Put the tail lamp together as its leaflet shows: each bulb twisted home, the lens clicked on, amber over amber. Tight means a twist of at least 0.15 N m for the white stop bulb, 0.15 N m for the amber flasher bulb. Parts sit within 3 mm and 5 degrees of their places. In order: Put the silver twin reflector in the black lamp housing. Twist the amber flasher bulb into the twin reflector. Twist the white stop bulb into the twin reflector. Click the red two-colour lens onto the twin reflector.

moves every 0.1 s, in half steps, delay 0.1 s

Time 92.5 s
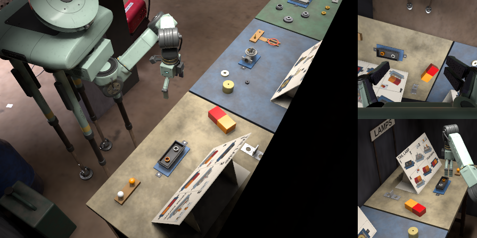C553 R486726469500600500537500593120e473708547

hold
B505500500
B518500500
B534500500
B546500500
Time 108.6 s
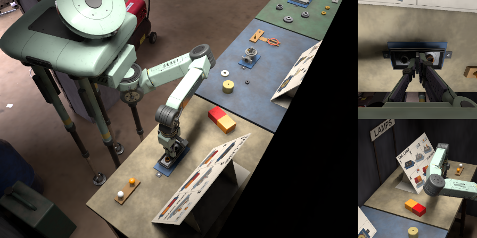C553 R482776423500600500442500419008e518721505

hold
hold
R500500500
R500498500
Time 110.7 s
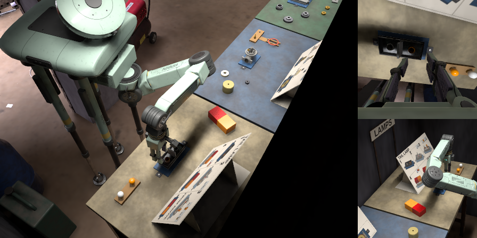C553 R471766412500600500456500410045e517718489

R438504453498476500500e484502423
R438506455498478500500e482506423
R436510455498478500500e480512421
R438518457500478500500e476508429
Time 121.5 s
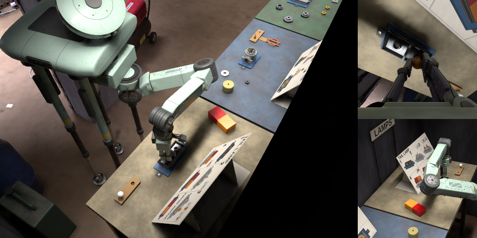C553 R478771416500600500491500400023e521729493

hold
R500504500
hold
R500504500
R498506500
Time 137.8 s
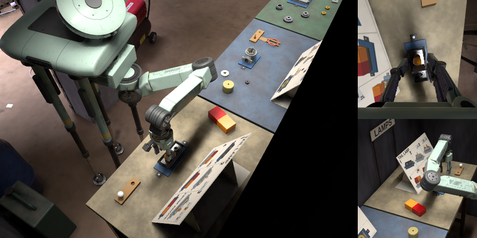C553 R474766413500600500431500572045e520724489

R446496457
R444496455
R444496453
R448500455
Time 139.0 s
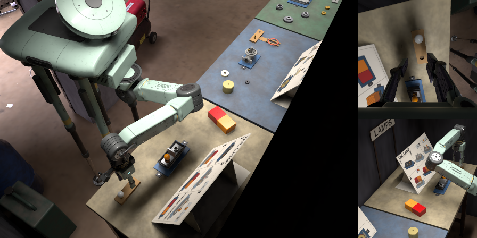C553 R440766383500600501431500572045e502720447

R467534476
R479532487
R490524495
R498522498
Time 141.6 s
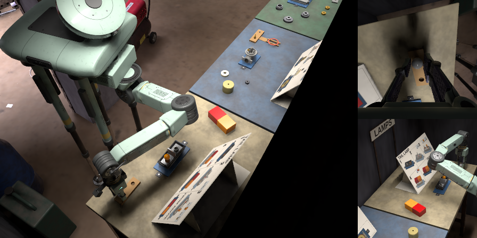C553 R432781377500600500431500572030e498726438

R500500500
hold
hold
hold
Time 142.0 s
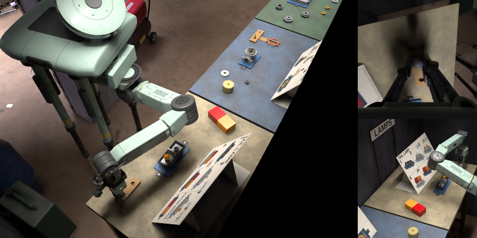C553 R432781377500600500431500572023e498726438

R500500500500500500496
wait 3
R500496500
R500494500
R502490500
R502486500
R500484500
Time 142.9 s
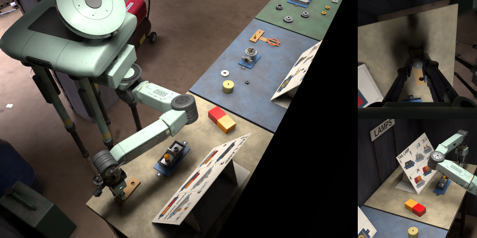C553 R432780377500600500431500572023e498725438

R500482502
R500476500
R502474500
R504476504
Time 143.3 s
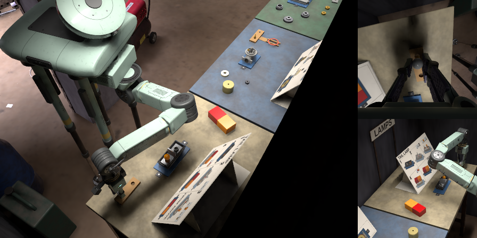C553 R432775377500600500431500572023e498723439

R511478511
R521472521500498500500
R530464531
R538462540500498500500
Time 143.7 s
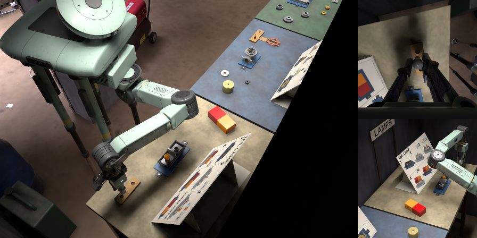C553 R435770379500600500431500572023e499721442

R542464544502498500500
R548472546502498500500
R552480547502498500500
R552486547502496500500
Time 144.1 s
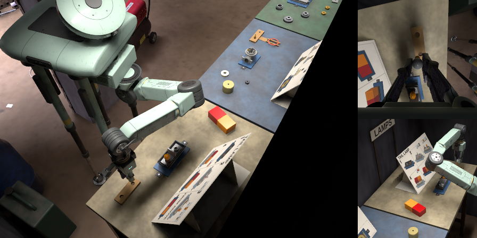C553 R444762389500600499430500571023e506718453

R553490549
R552492547500498498500
R554492545500496498500
R554492547502496500500e527518557
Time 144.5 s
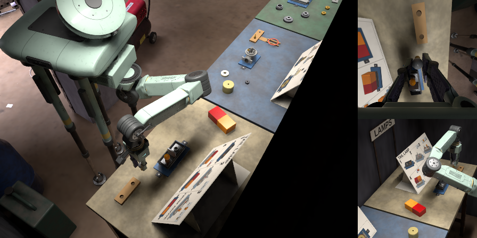C553 R455759399500600499428501570023e513719467

R555492549
R555494551502498500500
R553496553502496500500
R555498553e512508575
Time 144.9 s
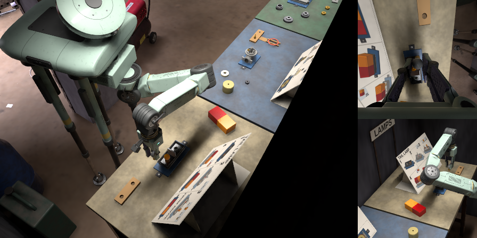C553 R468758410500600499427500568023e518723481

R555502551500498500500e502492586
R555506551500496500500e500498582
R551512550e504516570
R544524542502498500500e499512564
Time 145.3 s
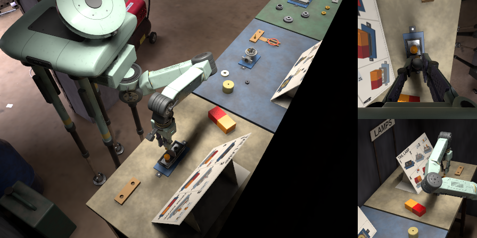C553 R479758422500600499425500566023e520724499

R532530532e491496557
R517528519e494496534
R506524506
R500522500
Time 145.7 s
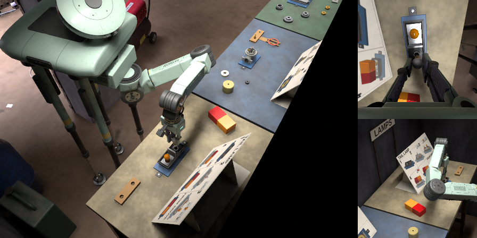C553 R487764429500600500424500565023e519725510

R498520498
R500516498
R502514498
R502510500
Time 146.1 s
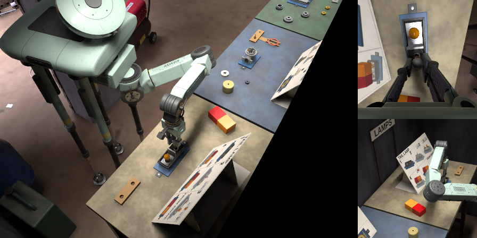C553 R487768429500600500424500565023e520727511

R500506500
R500504500
R502504500
hold
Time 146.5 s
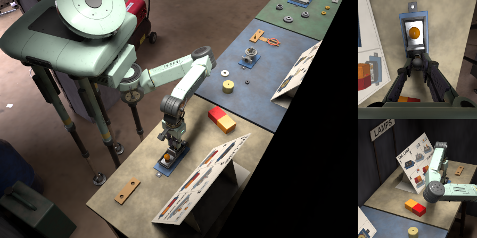C553 R487770429500600500424500565023e520728511

hold
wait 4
R500502500
R500504500
R500506500
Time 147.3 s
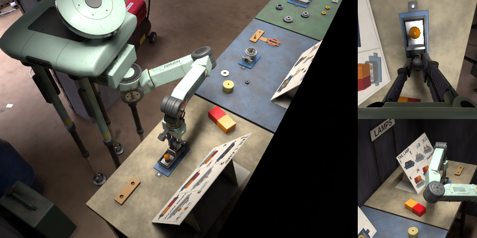C553 R487771429500600500424500565023e520728511

R500506500
hold
R500504498
R500504498
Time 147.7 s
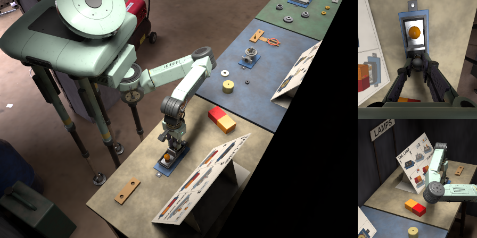C553 R487772429500600500424500565023e520729511

R500504500
hold
R500502500
R500504498
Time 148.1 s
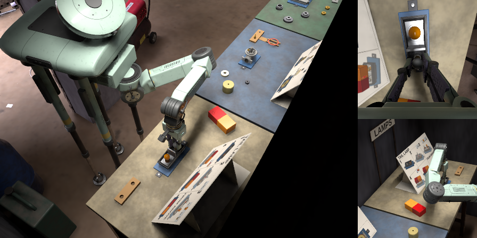C553 R487772429500600500424500565023e520729511

hold
R500500500
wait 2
R500502500
R500504500
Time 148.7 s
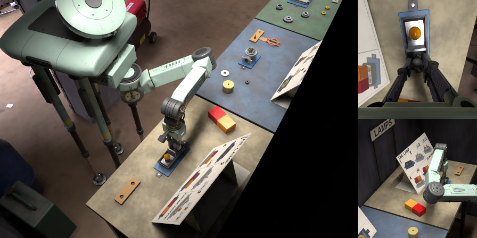C553 R487773429500600500424500565023e520729511

R500504500
R500504502
R500504502
R500504500
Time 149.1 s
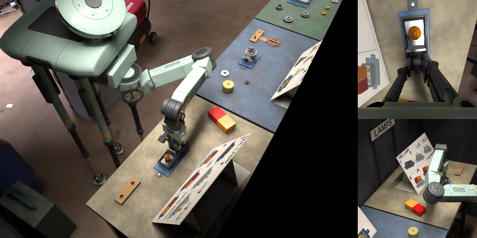C553 R487774429500600500424500565023e521730511

R500504500
R500506500
hold
R500504500
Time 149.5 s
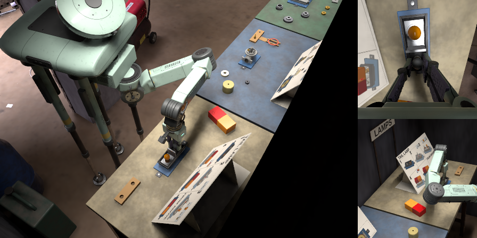C553 R487775429500600500424500565023e521730511

R500504500
hold
R502504500
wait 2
R502504500500508500492
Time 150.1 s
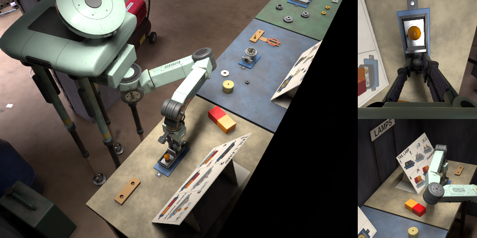C553 R487775429500600500424500565023e521730511

R502504500500516498500
R502506500500524498500
R502506500500530500500
R502506500500532500500e498498502
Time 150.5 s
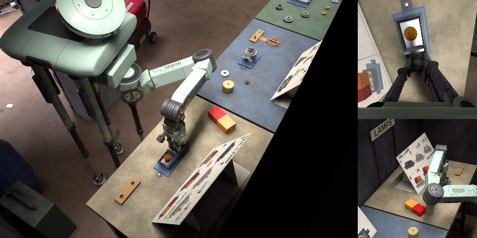C553 R487775429500600500434500575022e521732511

R500506500500532500500e492480508
R500506500500532500500
R500506500500532500500
R500506500500532500500
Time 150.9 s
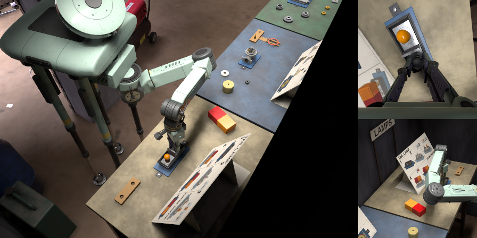C553 R487775429500600500454500589022e521730511

R500506500500532500500
R502506500500534500500e498496504
R502506502500534500500e492482506
R502506500500532500500
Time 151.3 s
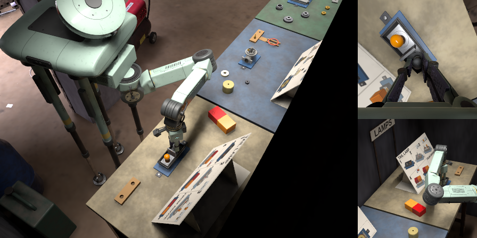C553 R487775429500600500477500597022e521732511

R502506500500532500500
R500506500500532500500
R500506500500534500500e504512498
R500506500500534500500e498494502
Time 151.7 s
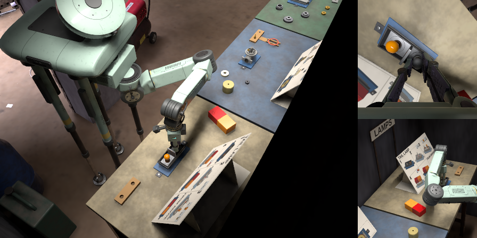C553 R487775429500600500501500600022e521733510

R500504500500530500500e492480506
R500504500500518500500
hold
R500504500500502500500
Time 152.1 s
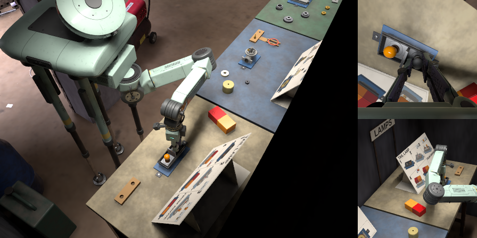C553 R487775429500600500518500598022e521730511

hold
R500504500500502500500
R500504500500510500500
R500504500500518500500
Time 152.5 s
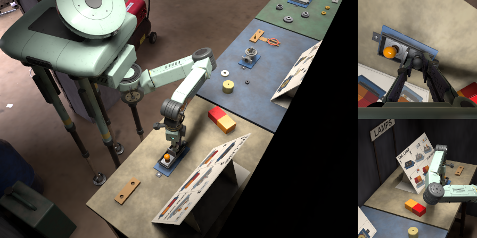C553 R487775429500600500520500598022e521731511

R500504500500522500500
R500504500500524500500
R500504500500524500500e502506498
R500504500500522500500e498494502
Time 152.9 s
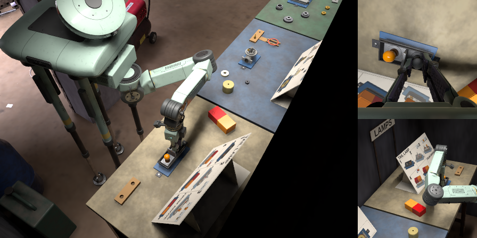C553 R487775429500600500535500593022e521733510

R500504500500514500500
hold
hold
R500504500500512500500
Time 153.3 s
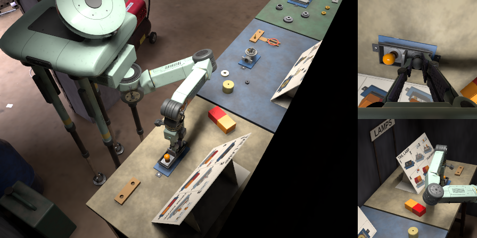C553 R487775429500600500543500590022e521732511

R500504500500520500500
R500504500500524500500e502506500
R500504500500524500500e496488506
R500502500500524500500e493478510
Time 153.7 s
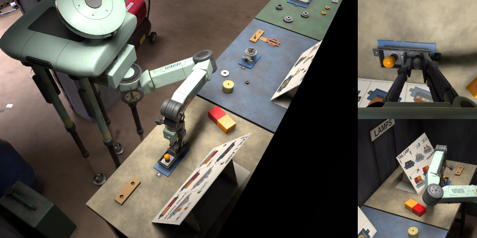C553 R487775429500600500555500584022e521733510

R500502500500524500500
hold
R500502500500506500500
hold
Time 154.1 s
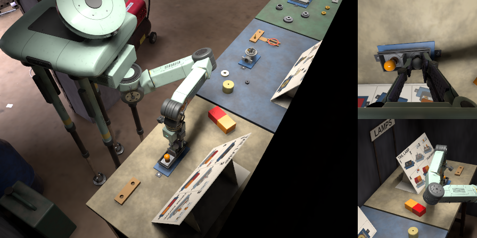C553 R487775429500600500565500576022e521731511

hold
R500502500500510500500e500498502
R500502500500520500500
R500502500500524500500
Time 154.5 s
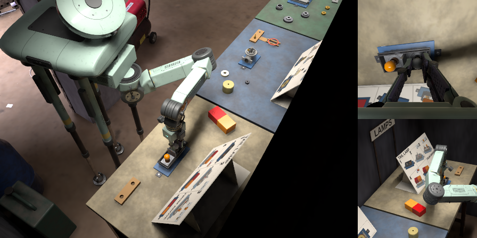C553 R487775429500600500568500573022e521730511

R500502500500526500500
R500502500500526500500
R502502500500524500500e498496502
R502502500500516500500
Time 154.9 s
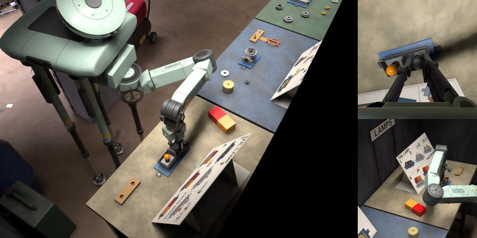C553 R487775429500600500580500561022e521733511

hold
hold
R502502500500512498500
R502502500500522498500
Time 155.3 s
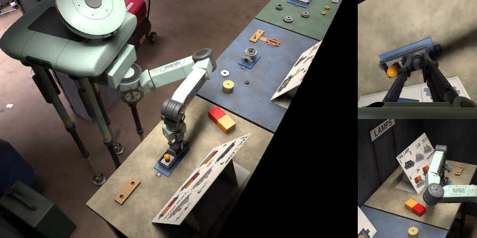C553 R487775429499600500583501557022e521731511

R502502500502526500500
R500502500502526500500e496488500
R502502500500524500500e490474508
R502502500498522498500
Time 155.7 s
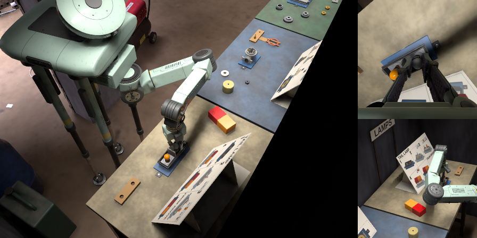C553 R487775429500600500591500541022e521732511

R502502500500516498500
R502502498500508500500
hold
hold
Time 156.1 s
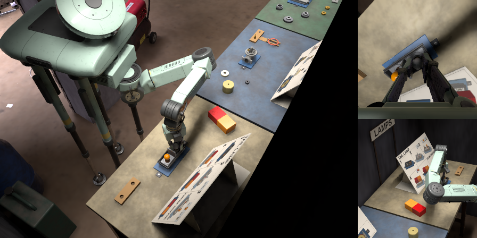C553 R487775429500600500594500534022e521730511

R502500500
R500498500
hold
R500496500
hold
R500494500
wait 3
R502496500498502500515
R502498500498502500507
hold
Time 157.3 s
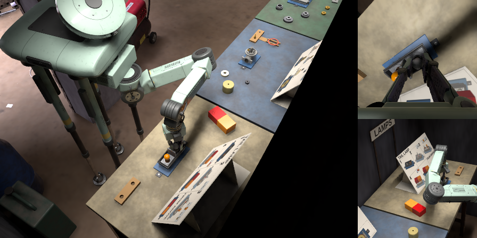C553 R487775429500600500594500534024e520730511

hold
hold
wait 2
R500496500
R500490500
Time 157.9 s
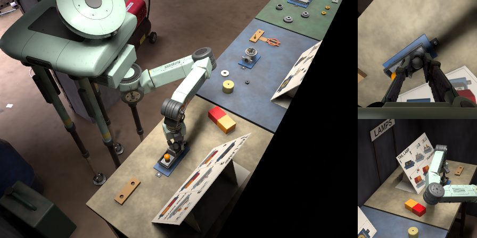C553 R487775429500600500594500533029e521730512

R498488498
R498486498
R500482500
R502478502
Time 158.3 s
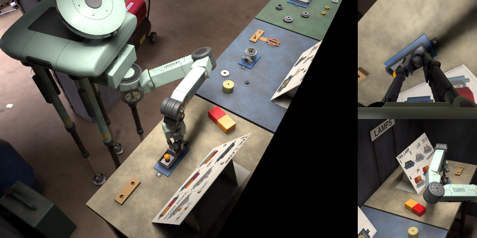C553 R487773429500600500594500533029e520729511

R502474502
R500474502e494484500
R500484502e494486498
hold
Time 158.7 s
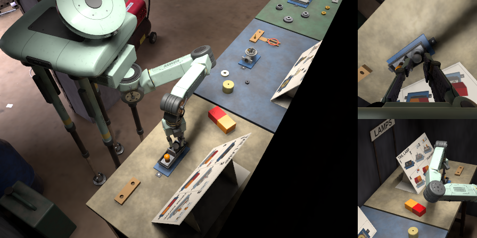C553 R487767429500600500594500533029e519727511

hold
R502500502500494500540
R504498508500488500540
R509494514500478500540
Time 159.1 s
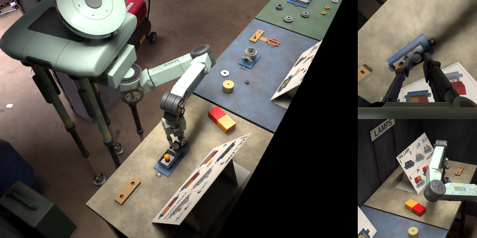C553 R488767429500600500594500535030e519726512

R515490517500470500540
R519488521500466500540
R521488523500464500534
R523490521500462500500
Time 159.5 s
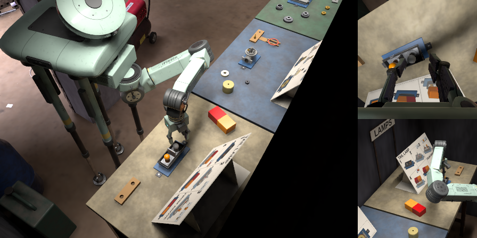C553 R491765433500600500584500554060e517724517

R523494519500462500500
R521496517500464500500e481480529
R521496519500462500500
R521496519500462500500
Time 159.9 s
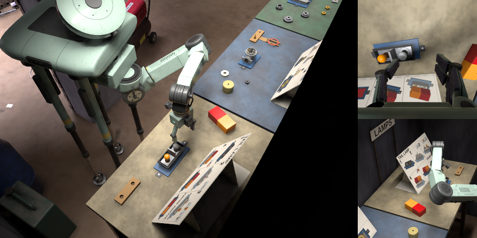C553 R495763437500600500566500575085e513720524

R521498517500462500500
R523498517500462500500
R523500519500462500500
R523500519500462500500
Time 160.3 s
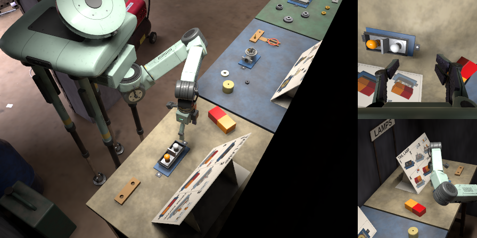C553 R500763441500600500541500591085e510718530

R523500519502462500500e493502516
R523502517500462500500e503520514
R521504515500464500500
R523502515500462500500
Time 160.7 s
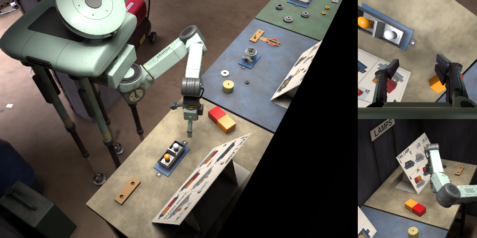C553 R505763446500600500513500599085e508719534

R521500517500462500500
R523500517500462500500
R525500517500462500500
R523502517500462500500e499512512
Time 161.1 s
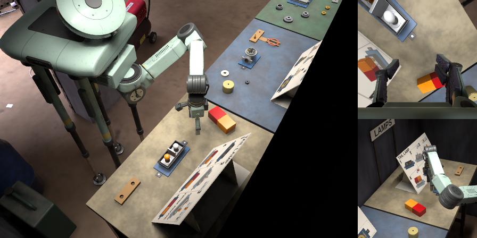C553 R510763449500600500483500599085e505717538

R521504517500464500500e504522510
R521504515500464500500e497506510
R521502515500462500500e489492513
R523500517500462498500
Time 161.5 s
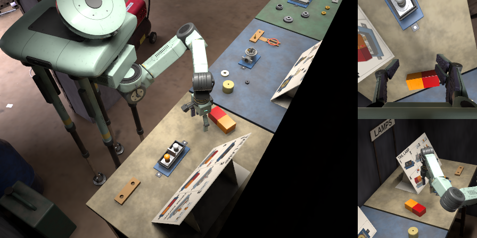C553 R515764453499600500456500590085e504719541

R523500517502462498500
R523500515502462500500e492496506
R521502513500462500500e504518506
R521502511500462500500e504518508
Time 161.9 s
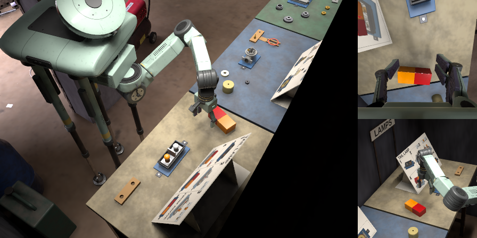C553 R520764456500600500432500573085e502717543

R521502511500462500500
R521502513500462500500
R523504513500462500500
R523502515500462500500
